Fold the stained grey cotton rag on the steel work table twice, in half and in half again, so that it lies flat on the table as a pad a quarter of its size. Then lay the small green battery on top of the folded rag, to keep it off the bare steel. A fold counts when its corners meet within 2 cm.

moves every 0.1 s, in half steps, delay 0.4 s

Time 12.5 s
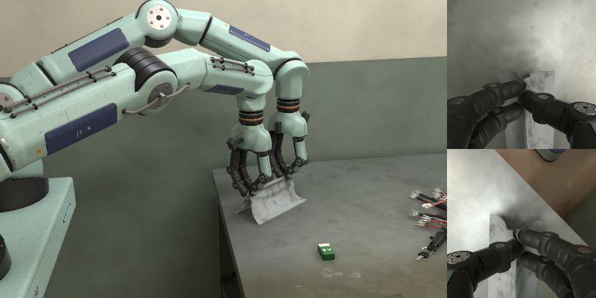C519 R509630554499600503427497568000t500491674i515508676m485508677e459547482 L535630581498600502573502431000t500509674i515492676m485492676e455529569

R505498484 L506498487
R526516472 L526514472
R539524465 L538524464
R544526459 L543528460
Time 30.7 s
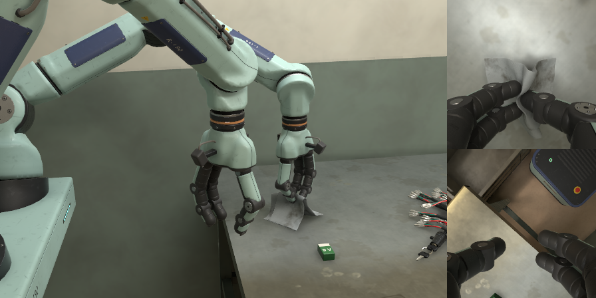C519 R496608464498600502427497568039t500468677i515530678m485530678e446490408 L538632546502600502436503423000t500510674i515491676m485491676e457526561

L500482484500464500500
L500482484502464501500t500495498m500505498
L499482483502462501500i500505498
L500482481500464500500t500494497
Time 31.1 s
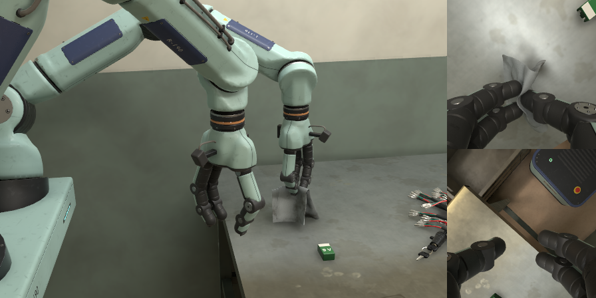C519 R496608464498600502427497568039t500468677i515530678m485530678e446490408 L537626543501600502455502410000t500510674i515491676m485491677e456523558

L502482485500464500500
L500490496500472500500t500495498
L499504518500486500500e499506513
L500516539497496501500
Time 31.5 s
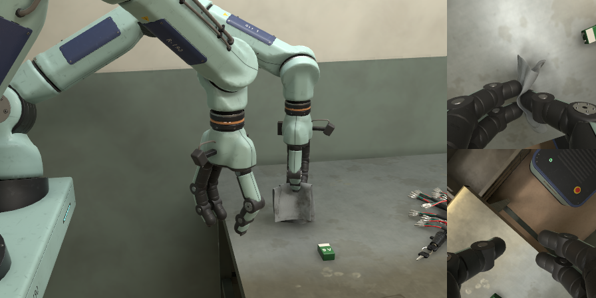C519 R496608464498600502427497568039t500468677i515530678m485530678e446490408 L537623540500600503482503402000t500510675i515491677m485491677e456520554

L500524554496500500500
L500526558491500499500
L500528563487500499500
L500530570481500500500
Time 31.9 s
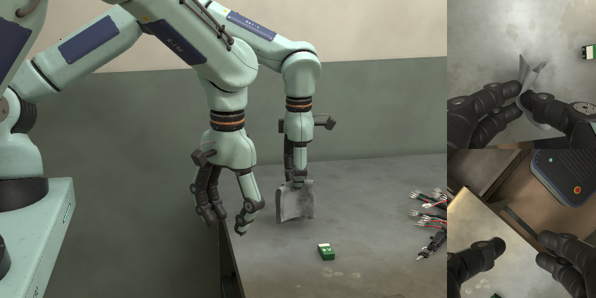C519 R496608463498600502427497568039t500468677i515530678m485530678e446490408 L538621539500600503501503400000t500510675i515491677m485491677e456520553

L500536570474500501500
L500540566468500499500
L500540563466500498500
L498538557465500500500
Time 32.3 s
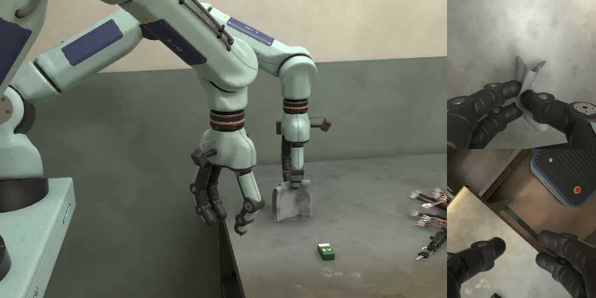C519 R496608464498600502427497568039t500468677i515530678m485530678e446490408 L537626551500600497501497400000t500510675i515491677m485491677e455524562

L501536549465500500500
L500532539471500499500
L499528532482500499500
L499518521491500499500
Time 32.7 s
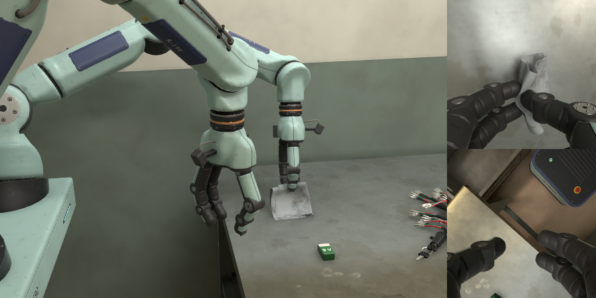C519 R496608464498600502427497568039t500468677i515530678m485530678e446490408 L537634565500597476501476403000t500510675i515491677m485491677e454536576

hold
hold
hold
hold
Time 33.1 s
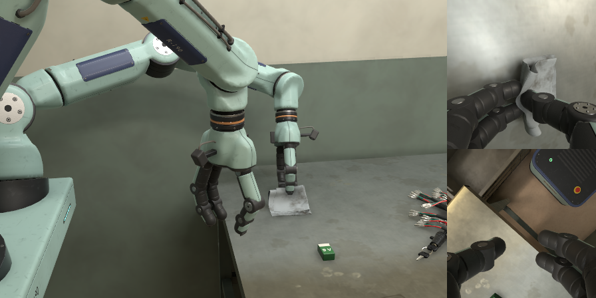C519 R496608464498600502427497568039t500468677i515530678m485530678e446490408 L537641573501590457501457410000t500510675i515492677m485491677e454551584

hold
L501500503t500497498i500502499m500503499
L500498507t500508501i500492501m500492501
L500498507t500520501i500480501m500480501
L500498507t500523502i500477501m500477501
L499488513m500483501
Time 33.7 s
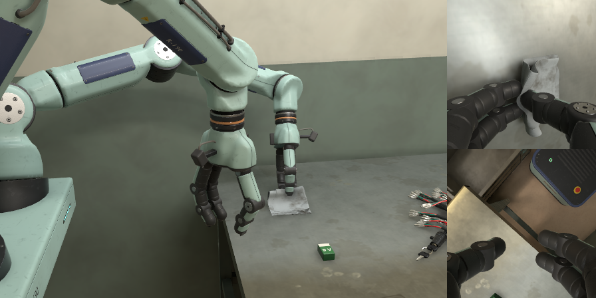C519 R496608464498600502427497568039t500468677i515530678m485530678e446490408 L537642574501590455501455411000t500510675i515492677m485491677e454553584

L499478518
L498468511512500500500
L499464497523500500500
L501462482531500500500
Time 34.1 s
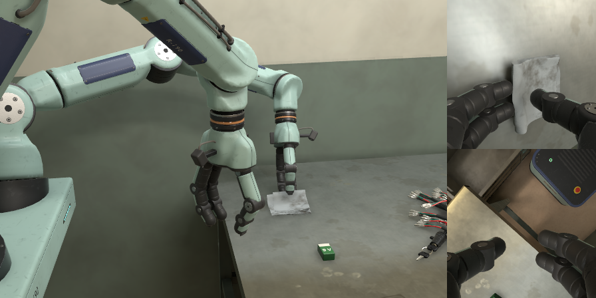C519 R496608464498600502427497568039t500468677i515530678m485530678e446490408 L537641576501590455501455410028t500527676i515476678m485476678e455554584

L502470473534500502500e497432466
L505480468535500500500
L507486465535500500500
L507490462535500500500
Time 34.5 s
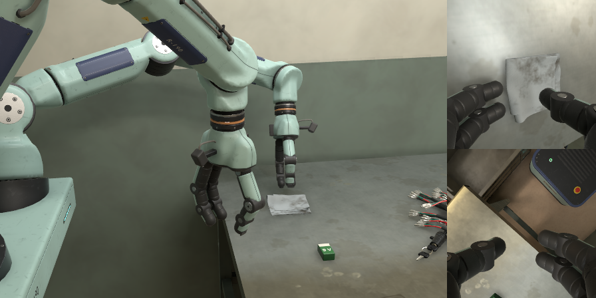C519 R496608464498600502427497568039t500468677i515530678m485530678e446490408 L537636578501593463501463407044t500534677i515468678m485468678e453547583

L507492465532500501500
L503494479521500501500
hold
L500500500
